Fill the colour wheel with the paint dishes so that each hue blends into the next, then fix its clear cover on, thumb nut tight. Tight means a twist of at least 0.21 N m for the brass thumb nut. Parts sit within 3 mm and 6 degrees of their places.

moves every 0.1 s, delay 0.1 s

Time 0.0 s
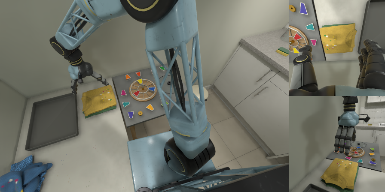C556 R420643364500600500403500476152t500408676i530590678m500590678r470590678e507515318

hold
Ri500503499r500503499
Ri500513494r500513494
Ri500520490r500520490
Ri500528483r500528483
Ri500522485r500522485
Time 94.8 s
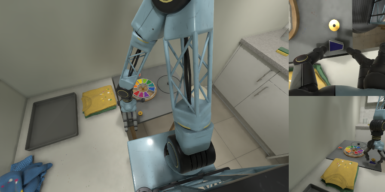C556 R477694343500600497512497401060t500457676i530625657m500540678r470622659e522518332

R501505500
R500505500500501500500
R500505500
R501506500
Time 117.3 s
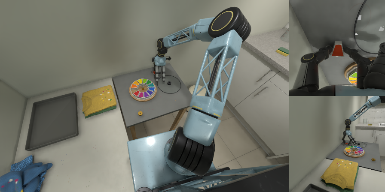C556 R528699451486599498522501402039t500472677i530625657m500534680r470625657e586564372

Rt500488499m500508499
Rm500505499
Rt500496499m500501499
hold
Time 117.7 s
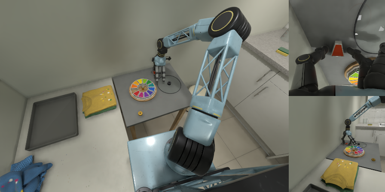C556 R528699451486599498522501402058t500460676i530625657m500541678r470625657e586563372

Rm500497500
hold
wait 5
R500495499t500497500m500503500
R500490499
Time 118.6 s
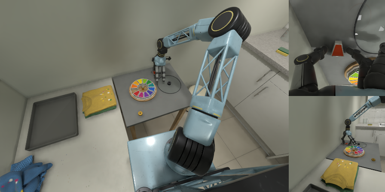C556 R528699451486599498522501402056t500459676i530625657m500539678r470625657e586563371

R500484499500502500500
R500481499500505499500
R500487499500511499500
R500495499500516499500
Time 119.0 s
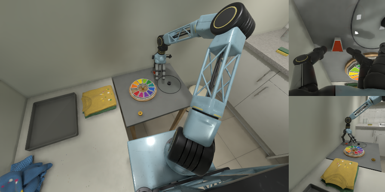C556 R528692451487599499513501401061t500457676i530625657m500541678r470625657e584558369

R500500500500518498500
R499500499500518498500
R500500499500518498500
R500499500500519498500
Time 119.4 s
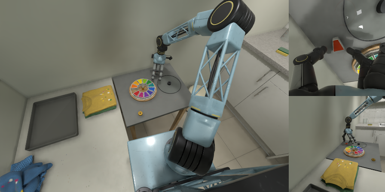C556 R528692450490599503485501401061t500457676i530625657m500541678r470625657e578553367

R500500499499519498500
R499500499499518498500
R500500499500518498500
R499500499500518499500
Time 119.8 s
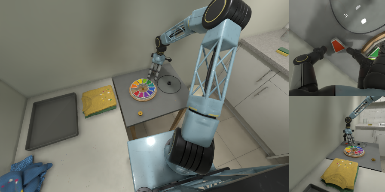C556 R528692450493600504457501409061t500457676i530625657m500541678r470625657e571549367

R500499500499518499500
R500499501499518498500
R500500500499518498500
R499500499499518498500
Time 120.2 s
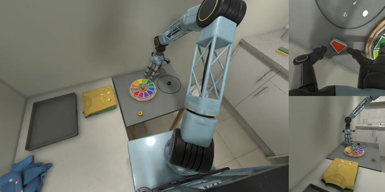C556 R528692450496600504434501425061t500457676i530625657m500541678r470625657e565547367

R500500500499519499500
R499499500499519499500
R499499500498518499500
R500500499498518499500
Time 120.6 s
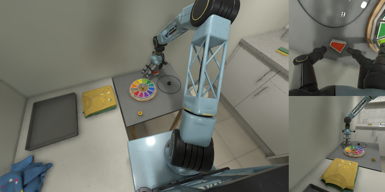C556 R528692450499600503415501447061t500457676i530625657m500541678r470625657e559546367

R499501500499517499500
R500500500499517499500
R500500500499514499500
R500500500499511499500
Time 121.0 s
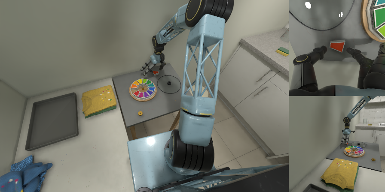C556 R528692450501600501405501470061t500457676i530625657m500541678r470625657e554546367

R500500500499507500500
R500500500499504500500
hold
hold
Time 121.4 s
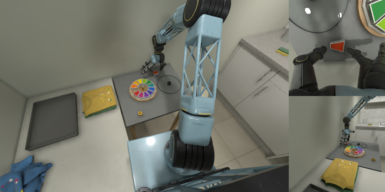C556 R528692450501600500403501477061t500457676i530625657m500541678r470625657e553546367

hold
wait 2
R500502499
R499504499
R499505500
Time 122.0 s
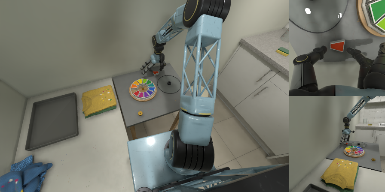C556 R528693450501600500403501477061t500457676i530625657m500541678r470625657e553546368

R500505500
R500505500
R500506500501500500500
R500506500
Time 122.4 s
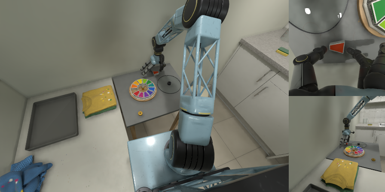C556 R527695450501600500403501477061t500457676i530625657m500541678r470625657e553548369

R500505499
R500505499
R500506499
R500505500
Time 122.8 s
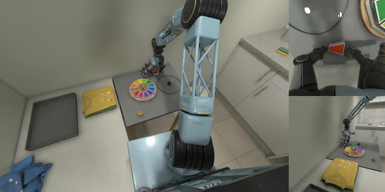C556 R527698450501600501403501477061t500457676i530625657m500541678r470625657e553549370

R501503500
hold
R500501500
hold
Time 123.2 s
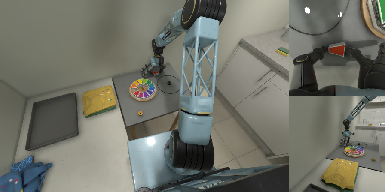C556 R528699450501600501403501477061t500457676i530625657m500541678r470625657e553549370

R500500500
Rt500501500m500499500
Rt500505500m500495500
hold
Rt500505500m500495500
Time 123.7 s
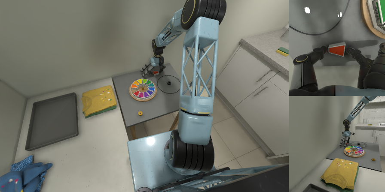C556 R528699450501600501403501477057t500459676i530625657m500539678r470625657e553549370

Rt500505500m500495500
Rt500505500m500495500
Rt500499500m500499500
Rt500502500i500499501m500495499r500499501
Rt500505499i500495504m500491498r500494505
Rt500508498i500493506m500488497r500493506
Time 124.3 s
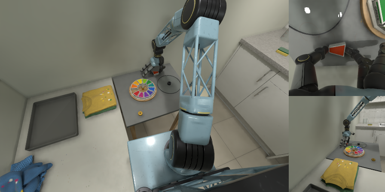C556 R527699450501600501403501477049t500462676i530624657m500534678r470624657e553549370

Rt500508498i500492506r500492506
Rt500509498i500492506m500488497r500492506
Ri500492506r500492506
Ri500492505r500492505
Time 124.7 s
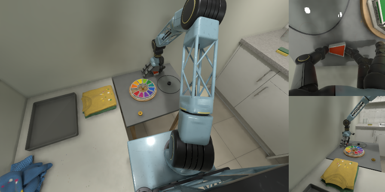C556 R528699450501600501403501477047t500463676i530615664m500534678r470614665e553549370

Ri500492505r500492505
Ri500492505r500492505
R500496500i500492505r500492505
R500490499i500492504r500492505
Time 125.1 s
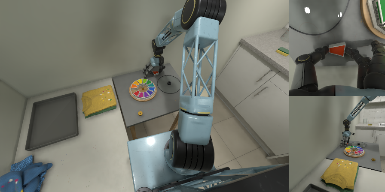C556 R528699450501600501403501477047t500463676i530605671m500534678r470605671e553549370

R500482499i500491504r500492504
R499474499
R494468496
R486467491
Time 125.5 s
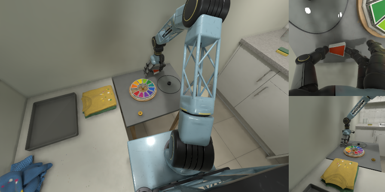C556 R527690449501600501403501477047t500463676i530596675m500534678r470596676e553543365

R475476483499499500500
R468488475
R465496472499499500500
R464497472500498500500
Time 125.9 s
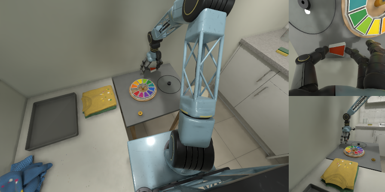C556 R516682441501600500403501476047t500463676i530595675m500534678r470596676e547536358

R463499472500498500500
R464499472
R464499472499498501500
R465499471
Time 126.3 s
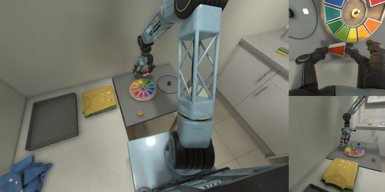C556 R500681429501600501404501474047t500463676i530595675m500534678r470596676e539531354

R469500467499498500500
R473501464500498500500
R479501461500497500500
R484502458499497500500
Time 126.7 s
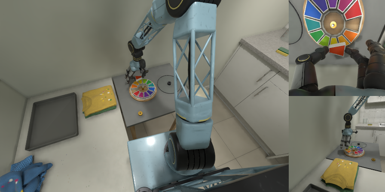C556 R487681414501600501404501470047t500463676i530595675m500534678r470596676e532527348

R488508460499497500500
R490515465500498500500
R494520478
R497522490499499500500
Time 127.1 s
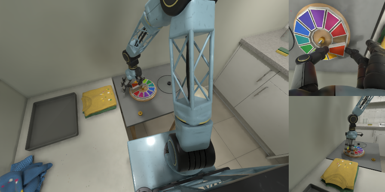C556 R482686398501600501406501467047t500463676i530595675m500534678r470596676e527525345

R499518497
R500511499
R500504499
hold
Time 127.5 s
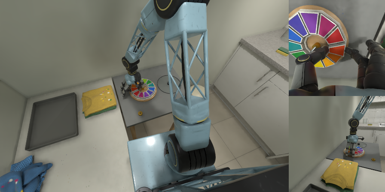C556 R481693396501600500406501466047t500463676i530595675m500534678r470596676e525528348

hold
hold
hold
R500500500501500500500
hold
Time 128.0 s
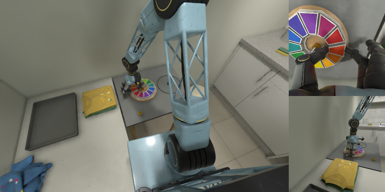C556 R481693396501600500406501466047t500463676i530595675m500534678r470596676e525528348

R501501500
R501502500
R500503500501500501500
R500503500
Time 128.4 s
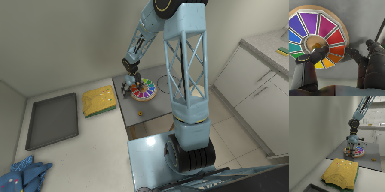C556 R481694396501600501406501466047t500463676i530595675m500534678r470596676e525528348

R500502500500500500500
hold
R500500500
hold
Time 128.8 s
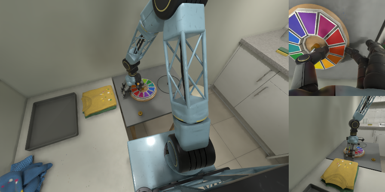C556 R481695396501600501406501466047t500463676i530595675m500534678r470596676e525529349

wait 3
Rt500504499m500493498r500499500
Rt500501500m500499500r500499500
Rt500499500m500501500r500501500
Rr500501500
Rt500499500m500501500
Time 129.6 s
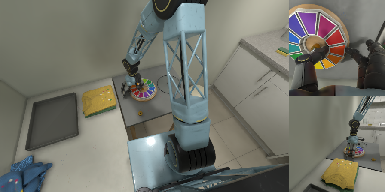C556 R482695396501600501406501466050t500462676i530595675m500536678r470596676e525529349

Rt500498500
Ri500502499m500501500r500502499
hold
Rt500500499
Rt500501500i500513494r500514492
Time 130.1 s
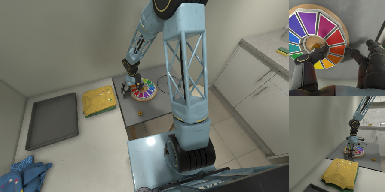C556 R482695396501600501406501466053t500461676i530597675m500537678r470598675e524529349

Rt500500501i500516491r500517490
R500498500t500500501i500519488r500516490
R500494500i500515489r500515489
R500487500i500511492r500511491
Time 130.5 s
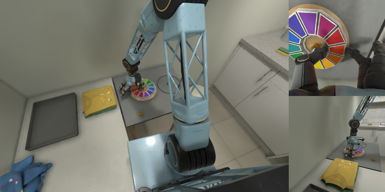C556 R481694396501600501406501466053t500461676i530617663m500537678r470616664e525528348

R501479500i500507494
R508474503i500504497r500504497
R520472506
R530477509i500501499
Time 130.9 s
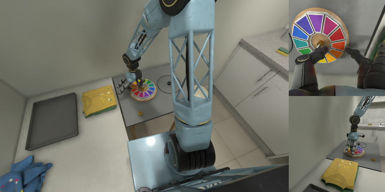C556 R485683398501600501406501466052t500461676i530625657m500537678r470625657e531522342

R539488511
R542497512
R544500513499500500500
R544500512
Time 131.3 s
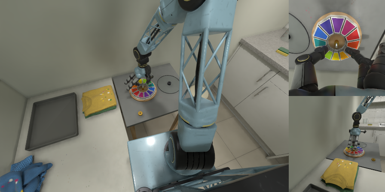C556 R503680403500600501406501466052t500461676i530624657m500537678r470625657e541521340

R542500513
R541500513
R542501513
R543503513
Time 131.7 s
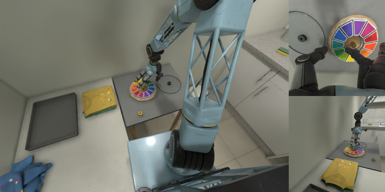C556 R522680408500600500406500466052t500461676i530624657m500537678r470625657e551521341

R542504513
R542505513
R543506513
R542508514
